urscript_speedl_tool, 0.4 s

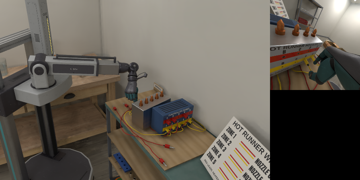R 15 929 1529, 18 97 -18, -28 -12 -95, 10, tips 15 27 122, 15 68 123, 7 36 86, -8 31 78, -18 32 70. Base. Camera 1884, 1 48 88, 100 -1 0

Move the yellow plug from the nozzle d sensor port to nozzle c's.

speedl(in_tool([0.017, 0.032, 0.018, -0.25, 0.10, 0.60]), a=5)
rq_move(228)
set_thumb([0.000, 0.000, 0.000])
set_index([0.000, 0.000, 0.000])
set_middle([0.000, 0.000, 0.000])
set_ring([0.000, 0.000, 0.000])
set_little([0.000, 0.000, 0.000])
set_base([0.000, 0.000, 0.000])
